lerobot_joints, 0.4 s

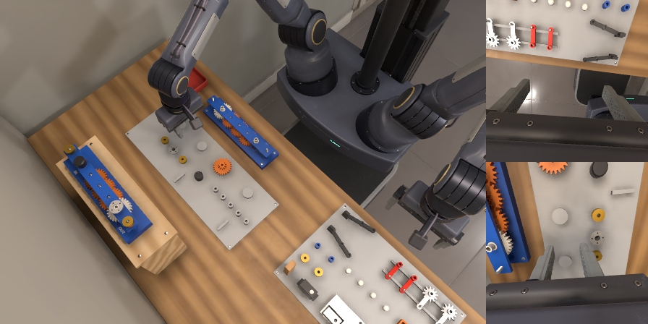R joints -6 27 0 86 -21 70 -74, 500 -220 70, 0 0 -100, 100 -5 0, 38. L joints 11 -5 1 98 -20 83 -8, 342 354 170, 0 0 -100, 0 -100 0, 110. Torso joints 381. Base. Camera 723 279 990, -26 -32 -91, -71 70 -4
{"right_j1.pos": -6.0, "right_j2.pos": 27.1, "right_j3.pos": -0.2, "right_j4.pos": 86.2, "right_j5.pos": -21.2, "right_j6.pos": 70.0, "right_j7.pos": -73.7, "right_grip.pos": 34, "left_j1.pos": 10.9, "left_j2.pos": -4.5, "left_j3.pos": 1.3, "left_j4.pos": 98.1, "left_j5.pos": -19.8, "left_j6.pos": 83.4, "left_j7.pos": -7.8, "left_grip.pos": 100, "t1.pos": 380.6, "forward.pos": 0.0, "left.pos": 0.0, "turn_left.pos": 0.0}

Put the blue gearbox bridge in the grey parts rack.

{"right_j1.pos": -12.4, "right_j2.pos": 19.8, "right_j3.pos": 1.7, "right_j4.pos": 96.9, "right_j5.pos": -21.4, "right_j6.pos": 69.7, "right_j7.pos": -64.8, "right_grip.pos": 35, "left_j1.pos": 10.9, "left_j2.pos": -4.5, "left_j3.pos": 1.3, "left_j4.pos": 98.1, "left_j5.pos": -19.8, "left_j6.pos": 83.4, "left_j7.pos": -7.8, "left_grip.pos": 100, "t1.pos": 380.6, "forward.pos": 0.0, "left.pos": 0.0, "turn_left.pos": 0.0}
